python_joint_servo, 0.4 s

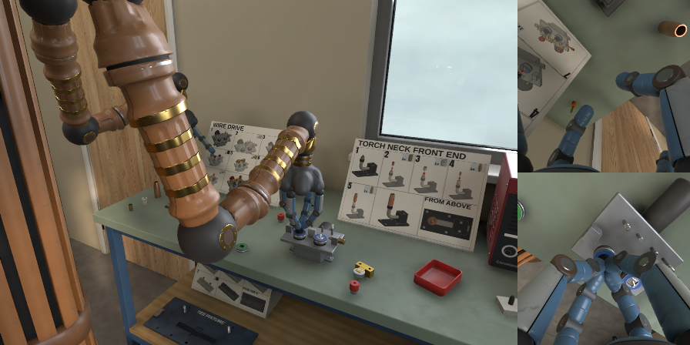R joints 43 11 -61 108 10 -113 93, 553 -146 110, 0 0 -100, 32 -95 0, 3, tips 0 -10 177, 13 0 177, 0 13 177, -12 1 177. L joints 85 31 -69 102 32 -111 20, 538 548 166, 0 0 -100, -90 -44 0, 51, tips 0 35 179, 145 0 158, 0 -35 179, -145 0 158. Torso joints 581. Base. Camera -90 -793 606, 57 74 -35, 79 -61 -1
right.servo_j([0.754, 0.184, -1.066, 1.880, 0.172, -1.965, 1.617])
right.gripper.move(0.003)
right.move_thumb(0.000, -0.010, 0.177)
right.move_index(0.013, 0.000, 0.177)
right.move_middle(0.000, 0.013, 0.177)
right.move_ring(-0.012, 0.001, 0.177)
left.servo_j([1.478, 0.549, -1.209, 1.780, 0.551, -1.934, 0.344])
left.gripper.move(0.051)
left.move_thumb(0.000, 0.035, 0.179)
left.move_index(0.145, 0.000, 0.158)
left.move_middle(0.000, -0.035, 0.179)
left.move_ring(-0.145, 0.000, 0.158)
torso.move(0.581)
base.move(0.000, 0.000, 0.000)

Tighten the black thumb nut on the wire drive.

right.servo_j([0.708, 0.164, -1.008, 1.879, 0.147, -1.959, 1.900])
right.gripper.move(0.014)
right.move_thumb(0.000, -0.021, 0.178)
right.move_index(0.021, 0.000, 0.178)
right.move_middle(0.000, 0.020, 0.178)
right.move_ring(-0.020, 0.000, 0.178)
left.move_index(0.146, 0.000, 0.158)
left.move_ring(-0.146, 0.000, 0.158)
